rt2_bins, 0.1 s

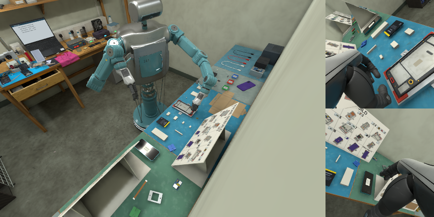R 488 -289 299, 0 0 -100, 100 0 0, 96, tips 15 -12 123, 21 106 124, 4 106 125. L 614 103 53, -1 0 -100, -37 93 0, 10, tips 18 -30 107, 18 -65 108, 6 -43 74. Base. Camera 1135 -442 846, -60 32 -73, 49 87 -2

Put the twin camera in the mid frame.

0 128 128 128 128 128 128 0 128 128 128 128 128 128 128 128 128 128 128 128 128 128 128 230 128 128 128 128 128 128 128 128 128 128 128 128
